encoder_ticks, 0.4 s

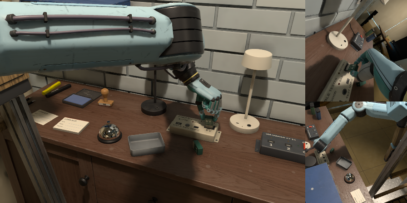R joints -44 93 65 71 60 -92 -61, 508 577 872, 11 -13 -99, 99 1 11, 10, tips 16 30 124, 16 64 125, 7 45 63, -10 43 56, -22 42 51. Torso joints 797. Camera 625 -207 1347, -33 81 -48, 92 38 0
1552,3101,2783,2853,2736,1004,1348,10,16,30,124,16,64,125,7,45,63,-10,43,56,-22,42,51,797

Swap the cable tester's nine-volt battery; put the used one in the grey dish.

1504,3118,2797,2716,2809,989,1199,0,18,65,109,22,28,107,7,44,63,-10,42,56,-22,42,51,797
